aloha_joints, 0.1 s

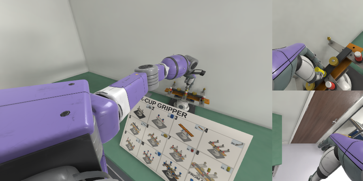R joints 45 110 21 99 103 -92 23, 380 -438 475, 0 0 -100, 98 -18 0, 96, tips 15 -12 123, 21 106 124, 4 106 125, -13 107 122. L joints 113 40 -78 40 68 -60 19, 712 416 191, -1 1 -100, -96 -28 1, 7, tips 15 -35 124, 24 -56 125, 6 -59 125, -10 -43 56. Torso joints 432. Base. Head 63 32. Camera 127 80 517, 39 76 -52, 89 -45 0
[1.966, 0.691, -1.356, 0.703, 1.193, -1.049, 0.333, 0.08, 0.015, -0.035, 0.124, 0.024, -0.056, 0.125, 0.006, -0.059, 0.125, -0.010, -0.043, 0.056, 0.793, 1.917, 0.363, 1.722, 1.802, -1.597, 0.404, 1.00, 0.015, -0.012, 0.123, 0.021, 0.106, 0.124, 0.004, 0.106, 0.125, -0.013, 0.107, 0.122, 0.432, 0.000, 0.000, 0.000, 1.101, 0.550]

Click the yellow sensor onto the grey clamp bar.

[1.960, 0.691, -1.355, 0.704, 1.192, -1.044, 0.333, 0.00, 0.017, -0.051, 0.119, 0.021, -0.047, 0.122, 0.006, -0.050, 0.121, -0.010, -0.042, 0.056, 0.793, 1.917, 0.363, 1.722, 1.802, -1.597, 0.404, 1.00, 0.015, -0.012, 0.123, 0.021, 0.106, 0.124, 0.004, 0.106, 0.125, -0.013, 0.107, 0.122, 0.432, 0.000, 0.000, 0.000, 1.099, 0.550]
